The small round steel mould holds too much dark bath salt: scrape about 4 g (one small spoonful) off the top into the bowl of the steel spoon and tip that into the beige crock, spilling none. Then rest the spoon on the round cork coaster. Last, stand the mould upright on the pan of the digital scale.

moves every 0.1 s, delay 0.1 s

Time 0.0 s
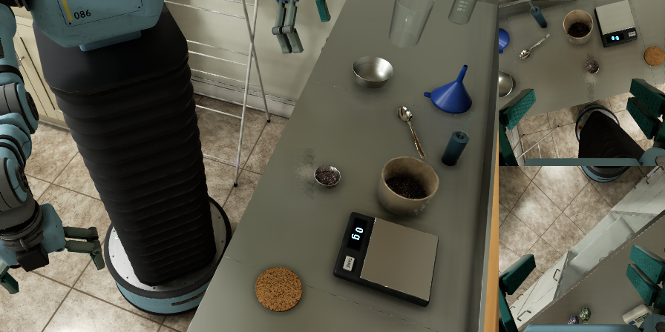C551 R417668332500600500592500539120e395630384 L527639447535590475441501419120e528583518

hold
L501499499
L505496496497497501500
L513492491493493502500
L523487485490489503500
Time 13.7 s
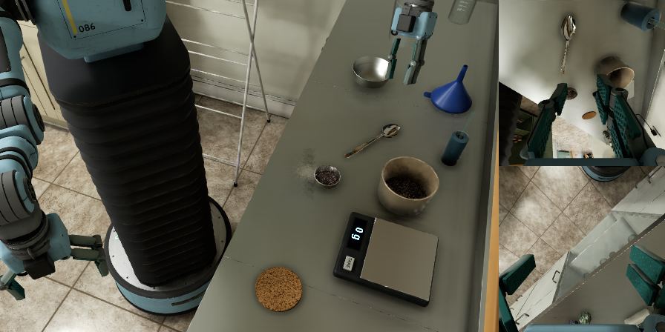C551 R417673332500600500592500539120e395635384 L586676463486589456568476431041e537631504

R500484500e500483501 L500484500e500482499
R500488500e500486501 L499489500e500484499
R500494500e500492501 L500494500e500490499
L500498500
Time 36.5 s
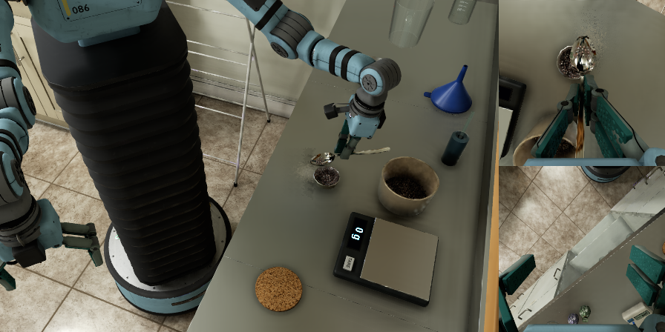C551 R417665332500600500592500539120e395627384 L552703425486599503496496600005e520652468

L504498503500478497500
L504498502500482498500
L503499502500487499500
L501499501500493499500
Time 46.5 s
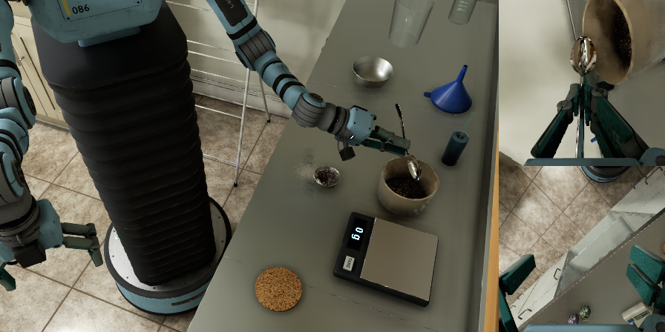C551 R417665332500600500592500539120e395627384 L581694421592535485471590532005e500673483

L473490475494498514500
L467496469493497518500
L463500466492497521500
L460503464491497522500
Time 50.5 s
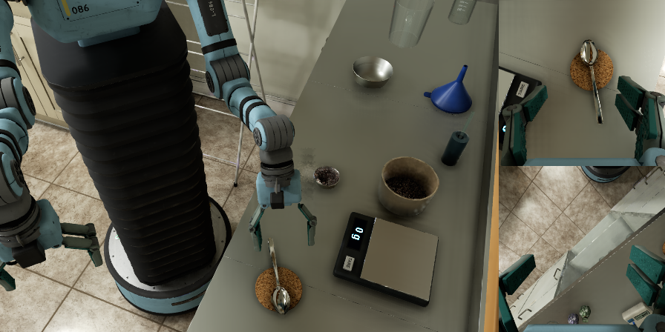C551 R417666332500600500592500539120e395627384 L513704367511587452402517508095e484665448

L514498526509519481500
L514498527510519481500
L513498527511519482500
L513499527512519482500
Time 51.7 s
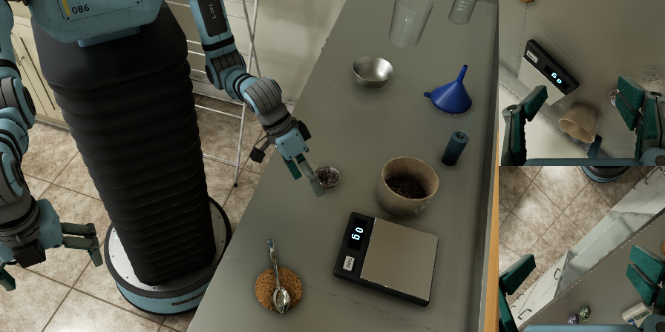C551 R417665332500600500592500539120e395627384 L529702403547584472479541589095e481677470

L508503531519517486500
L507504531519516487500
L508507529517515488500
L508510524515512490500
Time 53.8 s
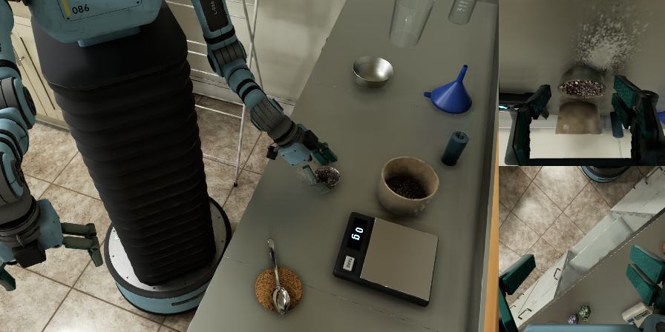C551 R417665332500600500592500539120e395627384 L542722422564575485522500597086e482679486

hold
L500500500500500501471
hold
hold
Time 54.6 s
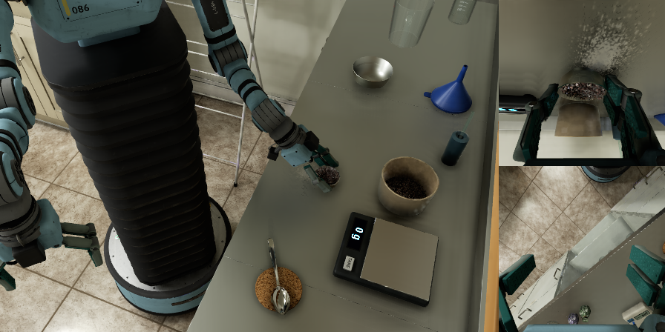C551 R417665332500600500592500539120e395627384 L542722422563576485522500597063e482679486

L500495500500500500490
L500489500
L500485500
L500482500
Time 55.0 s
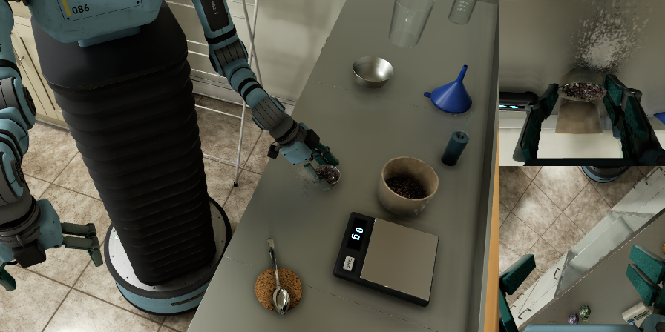C551 R417666332500600500592500539120e395627384 L542720422563576485523500597063e483679486

L500480500
L500480500
L501484500
L501488500
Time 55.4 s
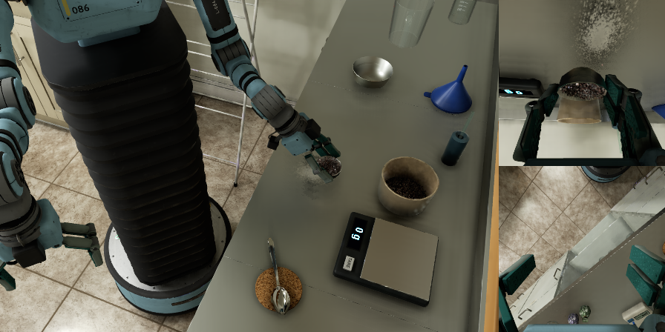C551 R417665332500600500592500539120e395627384 L542712422563576485523501597063e484679486

L501493500
hold
hold
hold
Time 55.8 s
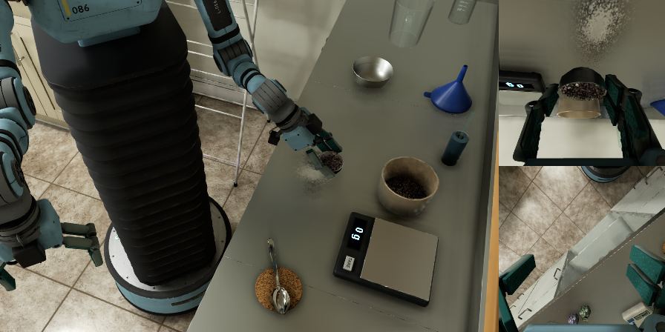C551 R417665332500600500592500539120e395627384 L543708422563576485522500597063e485678485

hold
L503498493500502500500
L507495486500505500500
L509494483500506500500
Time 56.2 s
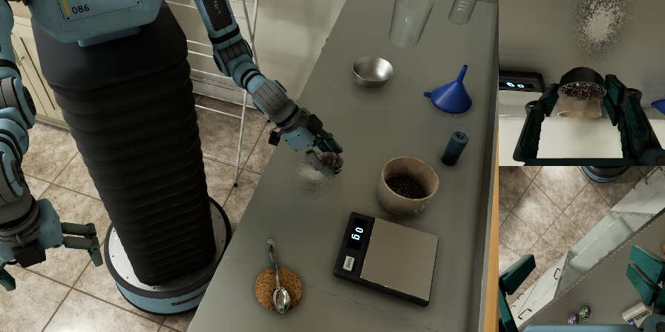C551 R417665332500600500592500539120e395627384 L543708421563576485523500597063e486678484

L511493481499506499500
L513493478499507499500
L514492475500509500500
L515490471500510500500
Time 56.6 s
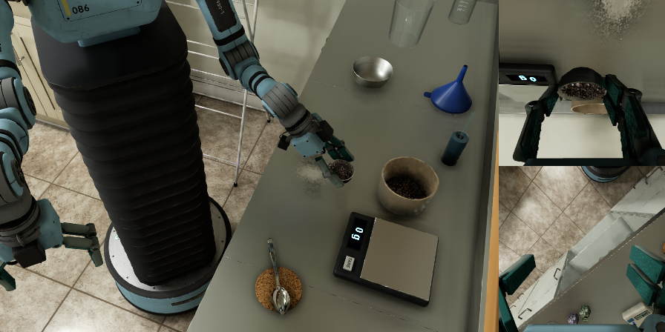C551 R417665332500600500592500539120e395627384 L548706412562576479532500595063e490676478

L516488468499511500500
L517488467499511500500
L517488466499512500500
L516488466499512500500
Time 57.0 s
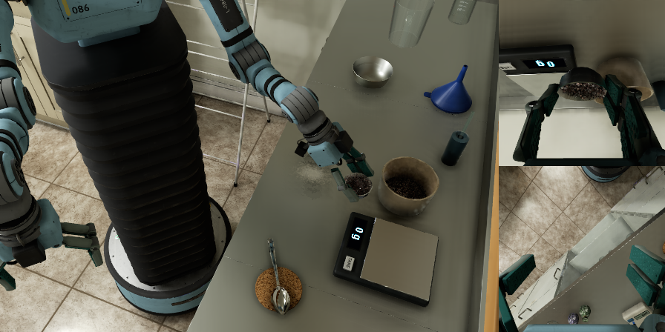C551 R417665332500600500592500539120e395627384 L555702398558576470546500589063e497671468

L516487466499512499500
L515487467499512499500
L514488470499511500500
L513489473499510500500
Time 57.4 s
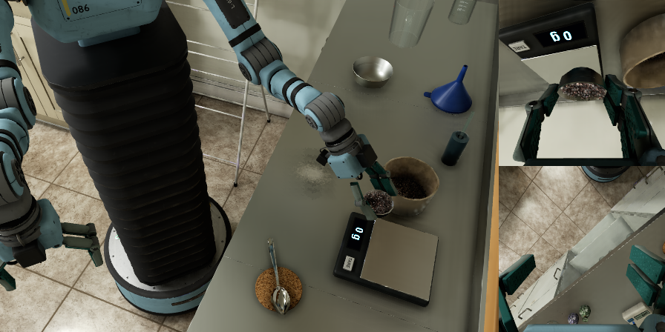C551 R417665332500600500592500539120e395627384 L563697383551576460562500579063e503662457

L511490476499509499500
L509491480499507499500
L507492483499506500500
L506493486500505500500
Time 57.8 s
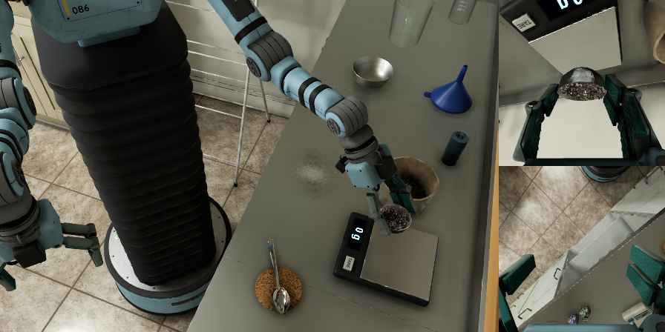C551 R417666332500600500592500539120e395627384 L568694372546576453571500570063e507651448

L505494489500504499500
hold
L500498499
hold
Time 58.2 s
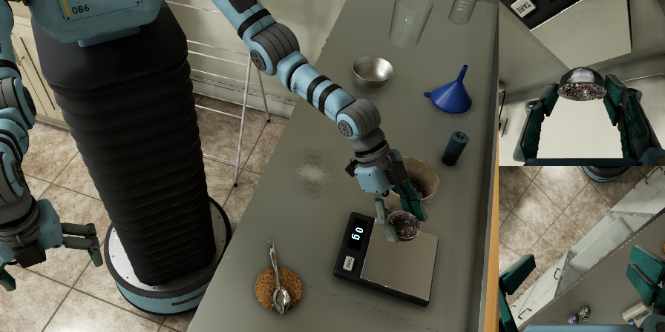C551 R417666332500600500592500539120e395627384 L570692367543575451575500566063e509644443

L500500500
L500500500
hold
hold
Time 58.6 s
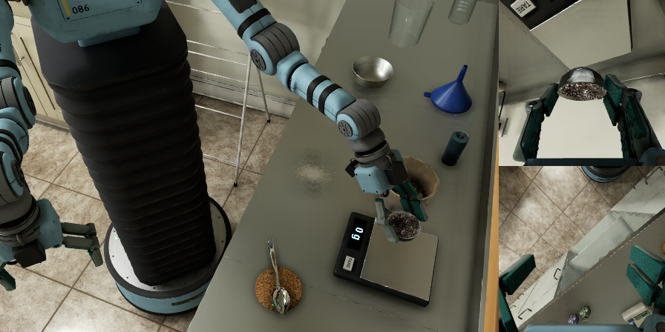C551 R417665332500600500592500539120e395627384 L570692367543575451575500566063e509643443

R500504500e500505500 L500504500e501505501
R500512500e500512500 L500511500e501513501
R500520501e500520500 L500519500e500521501
R500524500e500524500 L500524500e500523500
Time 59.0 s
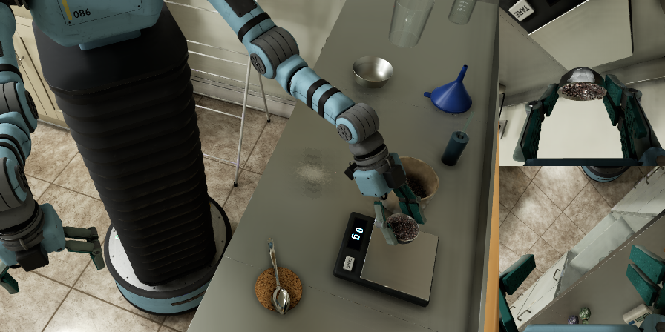C551 R417669332500600500592500539120e395629384 L570695367543575451575500566063e509646443

R500525500e500524500 L500525500e500522500
R499523500e500523500 L500523500e500520500
R499519500e500520500 L499519500e501520500
R499514501e500517499 L499513500e501521501
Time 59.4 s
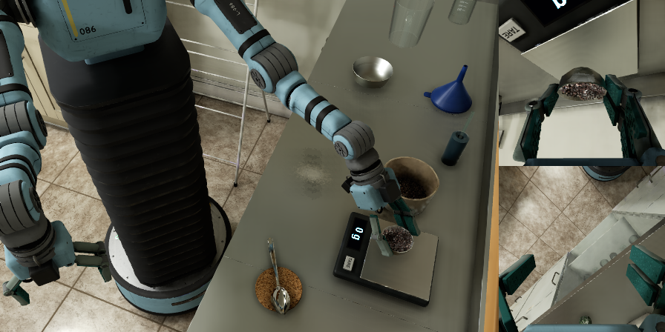C551 R417680332500600500592500539120e395640385 L570707367543575451575500566063e508655443

Le501513501
hold
L500499501
hold
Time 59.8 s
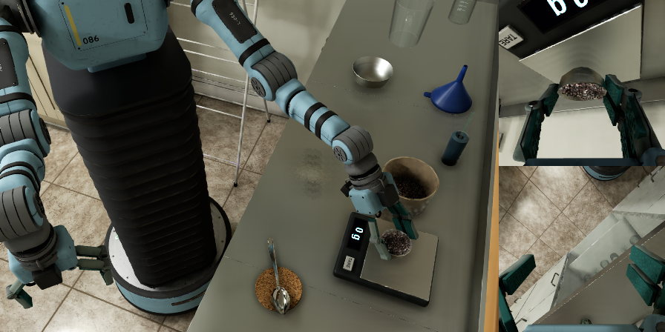C551 R417683332500600500592500539120e395644384 L570709367543575451575500566063e509661443

hold
R500501500 L500503500
L500506500
L500507500
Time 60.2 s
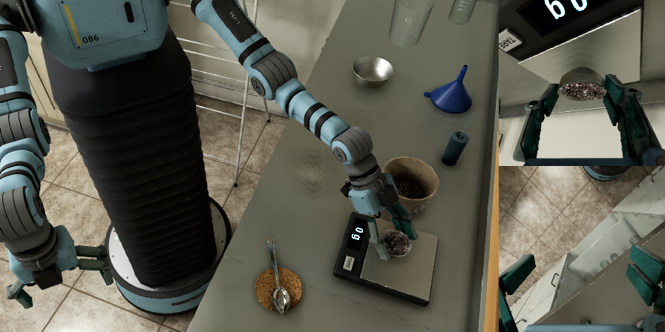C551 R417683332500600500592500539120e395644384 L570710367543575451575500566063e509661443

L499507500
L499505500
L499503501
hold
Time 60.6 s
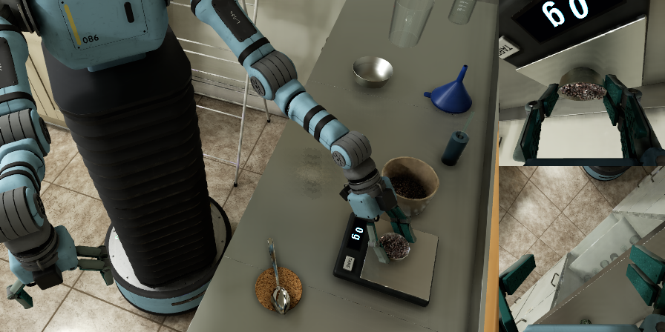C551 R417683332500600500592500539120e395644384 L570713367543575451575500566063e508660442

L500500500500501500522
hold
hold
hold
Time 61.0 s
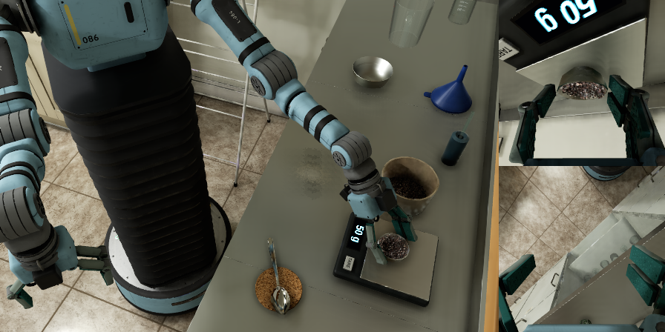C551 R417683332500600500592500539120e395644384 L570713367543575450576500565082e509660442

hold
hold
L498494502
L496486505
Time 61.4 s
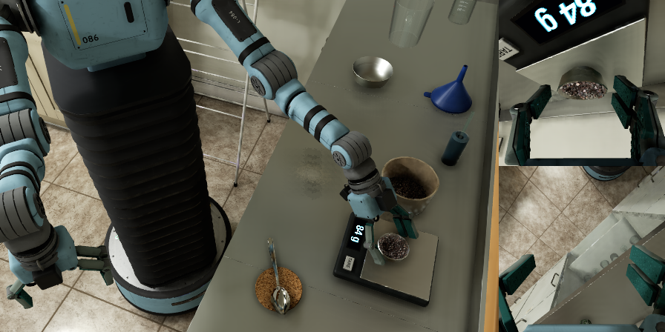C551 R417683332500600500592500539120e395644384 L570713367543575450576500565086e509660442

L493480509
L492477511500500501500
L492476515502500502500
L492476520504500504500
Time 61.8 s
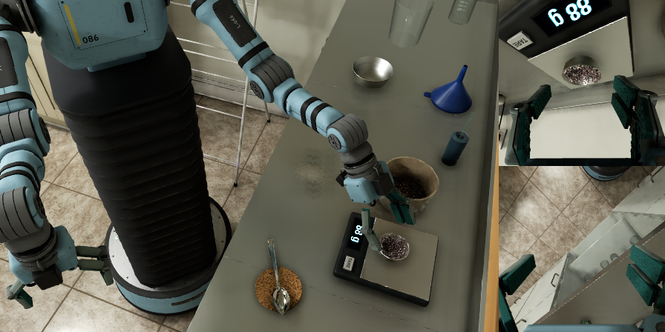C551 R417683332500600500592500539120e395644384 L567703371543576451576500565086e508667448

L492481527507499506500
L492487534510499509460
L492494540512500511460
L491500543513500512460
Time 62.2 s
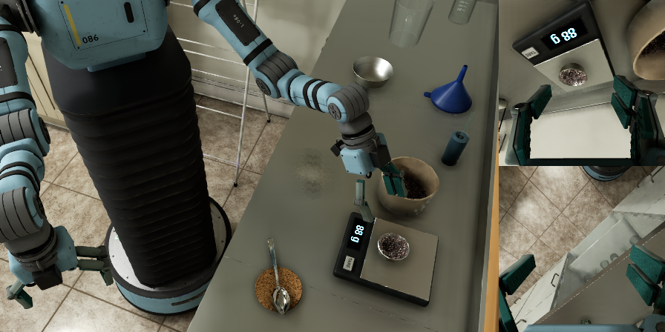C551 R417683332500600500592500539120e395644384 L563695384536584460575500566081e511669454

L491507545513500512460
L491512544513499512464
L490517543513499512500
L489521541513500511500
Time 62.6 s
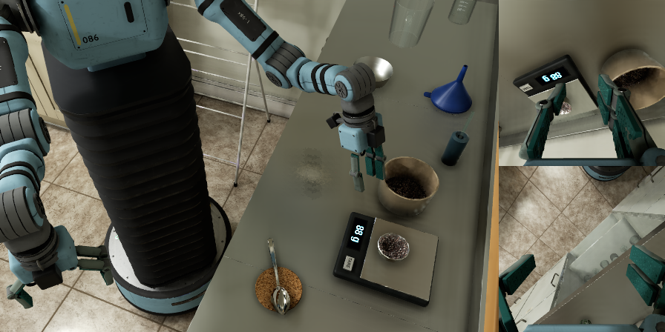C551 R417683332500600500592500539120e395644384 L559699403521595476574500567046e517669462

L489524539512500510500
L489526538511499510500
L491527535510499509500
L492528530508499508500
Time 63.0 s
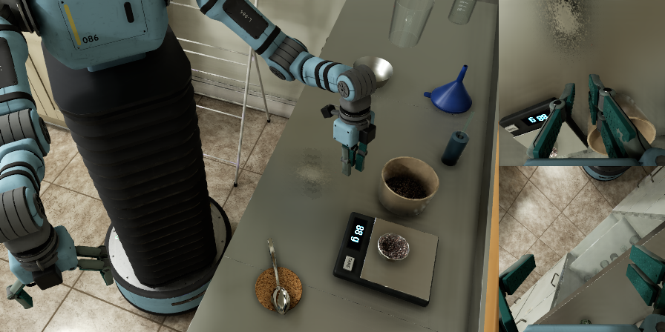C551 R417683332500600500592500539120e395644384 L554709420508599491574500568020e519672472

L494525521506500506500
L496521514505500504500
L497514507
L498509503
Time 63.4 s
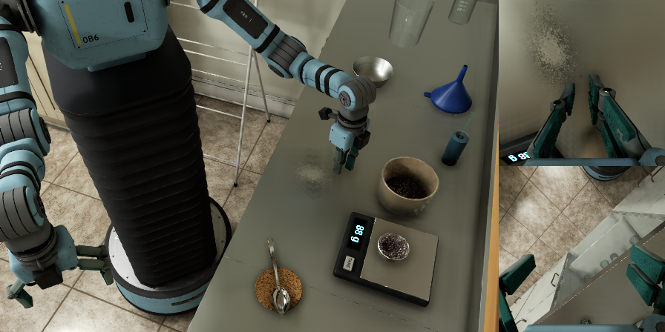C551 R417683332500600500592500539120e395644384 L552720428500600499573500568020e519674477

hold
hold
hold
L500501500500500500493
L498503500
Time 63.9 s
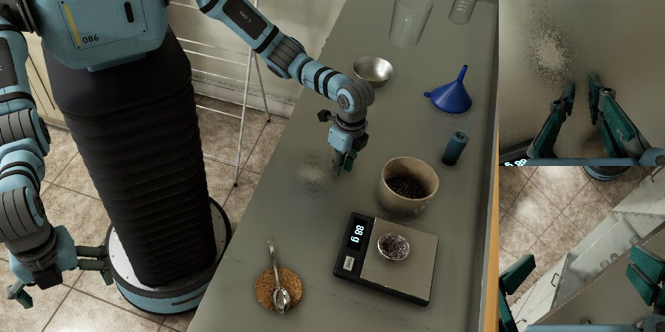C551 R417683332500600500592500539120e395644384 L552721428500600500573500568020e518675477

L498504500
L499505500
L499505500
L500505500
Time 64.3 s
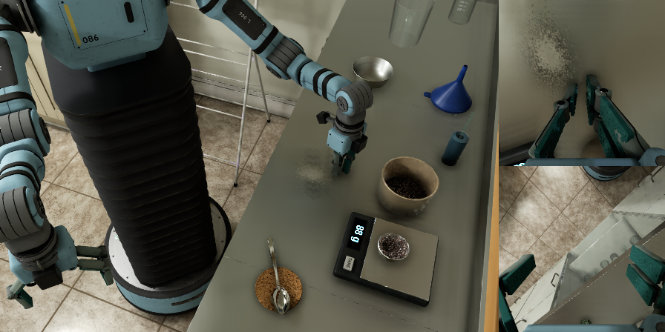C551 R417683332500600500592500539120e395644384 L551723428500600500573500568013e518675477

L500504500
L500502500
L500502500
hold
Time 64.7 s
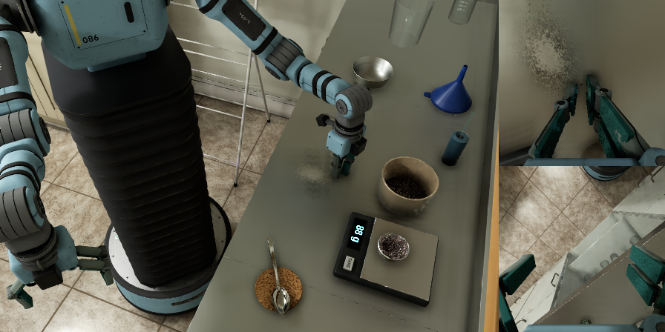C551 R417683332500600500592500539120e395644384 L551725428500600500573500568013e517676477

hold
hold
L500501501
hold
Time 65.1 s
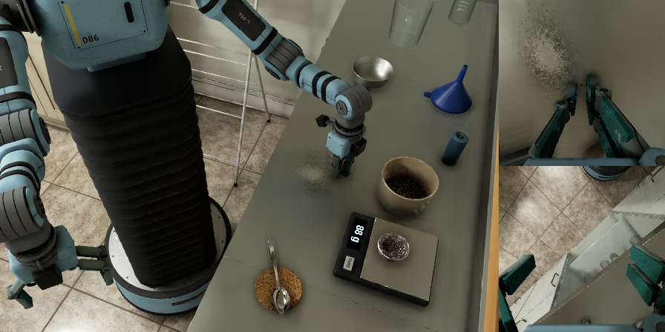C551 R417683332500600500592500539120e395644384 L551725428500600500573500568013e517676477

L500500500
hold
hold
hold
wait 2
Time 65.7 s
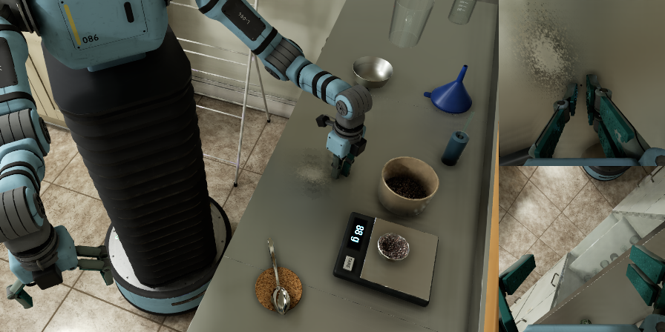C551 R417683332500600500592500539120e395644384 L551726428500600500573500568012e517676477

L500500500500500500494
hold
hold
hold
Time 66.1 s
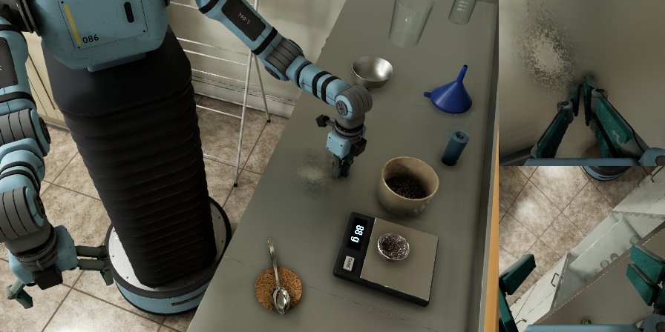C551 R417683332500600500592500539120e395644384 L551726428500600500573500568003e517676477

hold
hold
hold
L499499500
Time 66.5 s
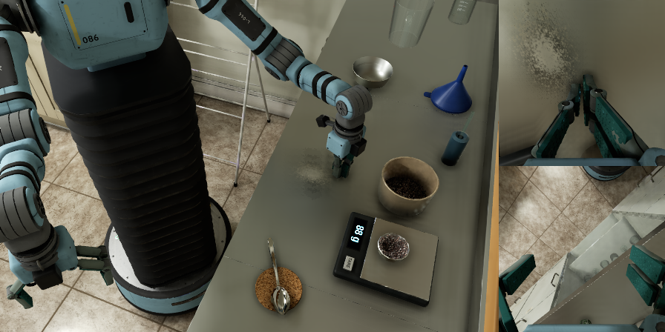C551 R417683332500600500592500539120e395644384 L551726428500600500573500568003e517676477

L499497500
L500496501
L500495501
L500494500
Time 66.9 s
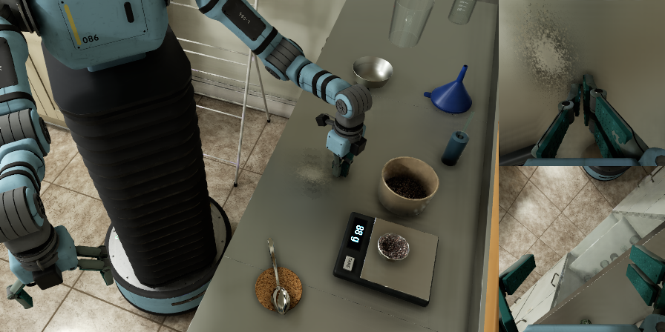C551 R417683332500600500592500539120e395644384 L551725428500600500573500568003e517676477

L500495500
L500497500
hold
hold
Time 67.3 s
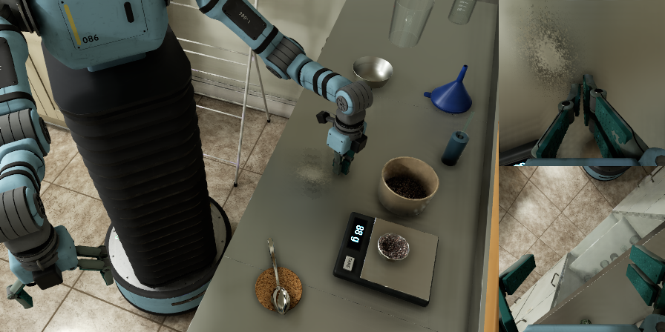C551 R417683332500600500592500539120e395644384 L551723428500600500573500568003e518675477

hold
L501494499498500498500
L503487498497500496500
L505482498496500495500
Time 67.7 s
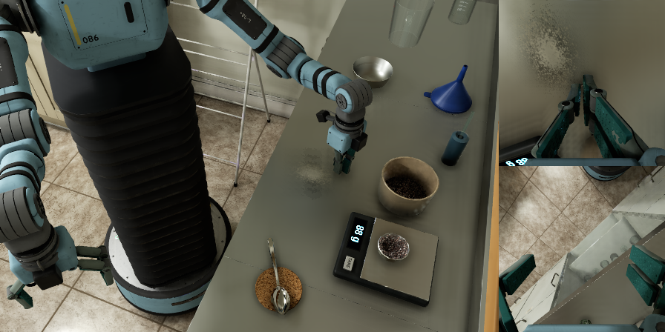C551 R417683332500600500592500539120e395644384 L552721428502600498573500568003e518675478

L506479497494500494500
L509476495493500493500
L513475494493500492500
L516475492493500492500
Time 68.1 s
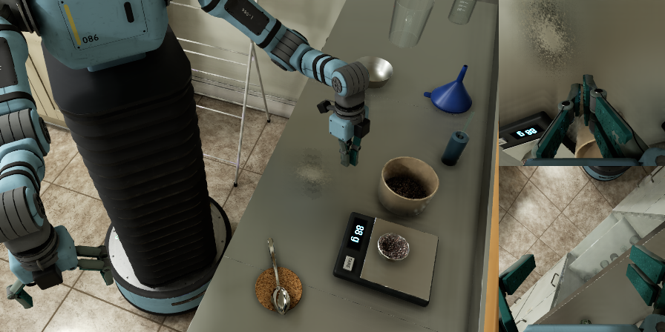C551 R417683332500600500592500539120e395644384 L555711426513599489573498568003e521673482

L518475490492500492500
L521478489492500492500
L524481487493500492500
L526486486494500493500
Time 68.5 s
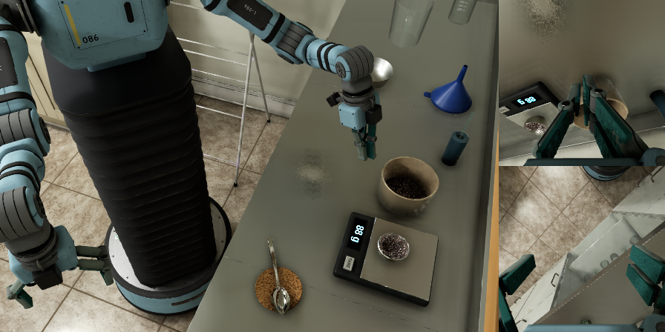C551 R417683332500600500592500539120e395644384 L564701422524595478573497568003e524669484

L527490485494500493500
L527495485495500494500
L527500485496500495500
L526505486497500495500
